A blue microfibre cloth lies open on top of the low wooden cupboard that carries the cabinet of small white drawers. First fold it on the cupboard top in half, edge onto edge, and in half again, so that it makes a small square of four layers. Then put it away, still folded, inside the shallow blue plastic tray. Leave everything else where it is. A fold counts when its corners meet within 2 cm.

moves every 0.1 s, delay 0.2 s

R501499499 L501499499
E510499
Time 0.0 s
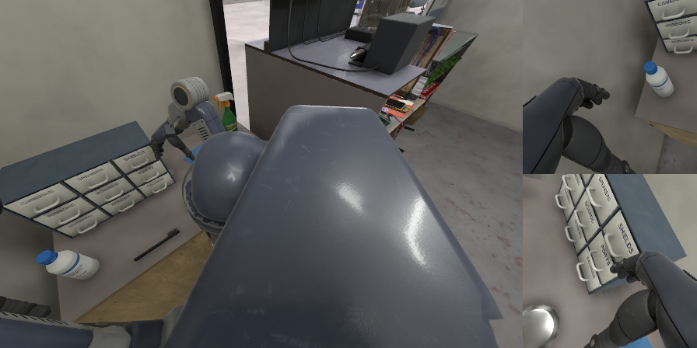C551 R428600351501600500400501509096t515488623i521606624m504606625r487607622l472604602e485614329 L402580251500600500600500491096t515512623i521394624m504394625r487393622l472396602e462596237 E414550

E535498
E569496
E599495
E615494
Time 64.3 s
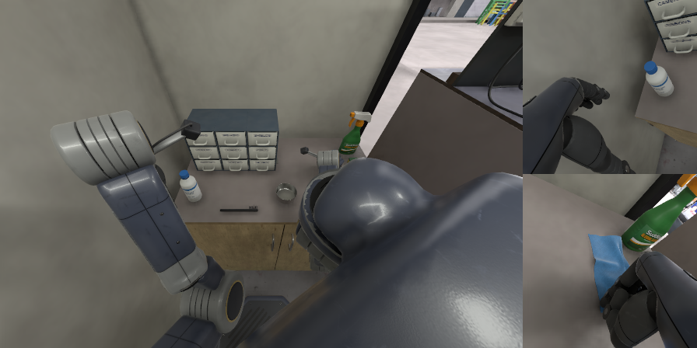C549 R576647387510599514559483579000t521544580i517547624m507543575r490540566l478539560e545629286 L440581307500600500570500428096t515512623i521394624m504394625r487393622l472396602e477596258 E455548

R505502496i500500501
hold
hold
Ri499503501
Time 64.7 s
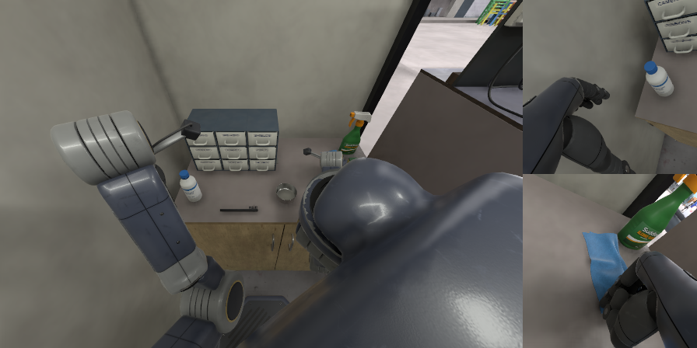C549 R579648386510599514559483579000t521544580i518546624m507543575r490540566l478539560e545630285 L440580308500600500570500428096t515512623i521394624m504394625r487393622l472396602e477596258 E455548

hold
R500496499500500500500
R500492499i499503501
R501484498499500500500i500501500
R503476496498500501500i500499500
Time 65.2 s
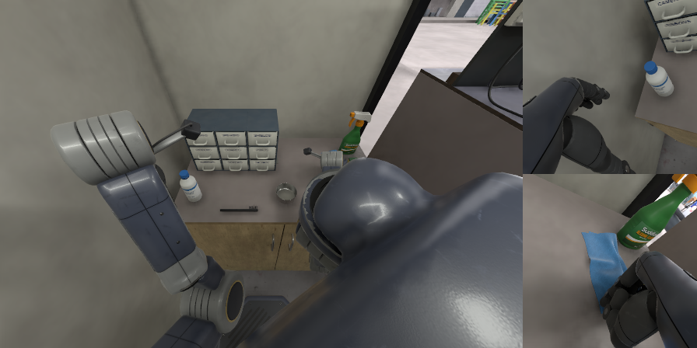C549 R579647385510599514559483579000t521544580i517549625m507543575r490540566l478539560e545629285 L440580307500600500570500428096t515512623i521394624m504394625r487393622l472396602e477596258 E455548

R508470495495500504500
R512465492491500506500
R511470492492500506500
R505485496
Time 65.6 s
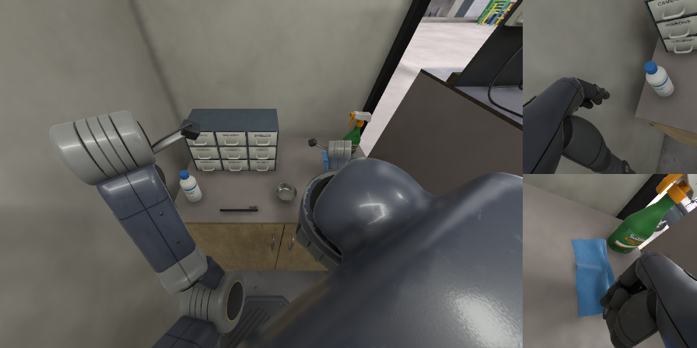C549 R582634383505600506560492580000t521544580i517548625m507543575r490540566l478539560e552625292 L440580307500600500570500428096t515512623i521394624m504394625r487393622l472396602e477596258 E455548

R501496498
hold
hold
Rt500501502i500503501
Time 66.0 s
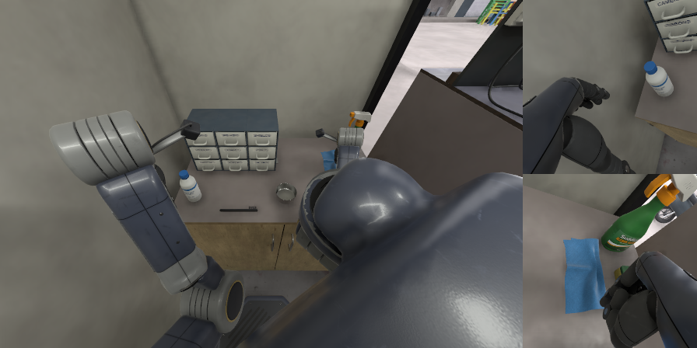C549 R583630382502600503560497580000t521544580i517548625m507543575r490540566l478539560e555623295 L440580307500600500570500428096t515512623i521394624m504394625r487393622l472396602e477596258 E455548

Rt499498518i499517504m499501511r500499505l500499501
Rt496481538i500536504m498509531r499502526l500497514
Rt495458540i502546500m498538547r498529551l498510539
Rt495448525i504540496m498559538r498557549l495543547
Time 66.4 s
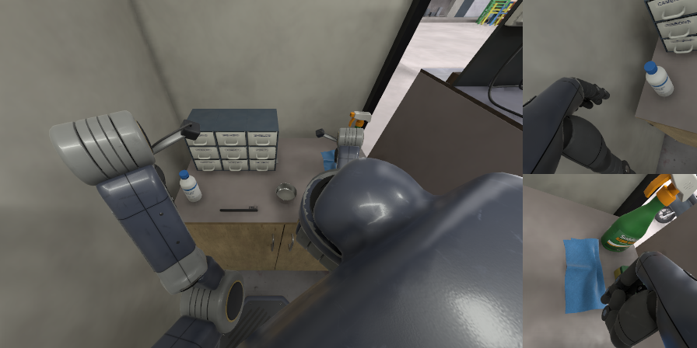C549 R583630382502600503560496580000t521544591i516558627m506543581r490539569l478539560e555623295 L440580307500600500570500428096t515512623i521394624m504394625r487393622l472396602e477596258 E455548

Rt498463507i504524495m499553518r499558528l493565528
Rt499481499i503512497m500528503r500535507l495554504
Rt500493498m500510499r500516498l500523495
Rr500510498l501509496
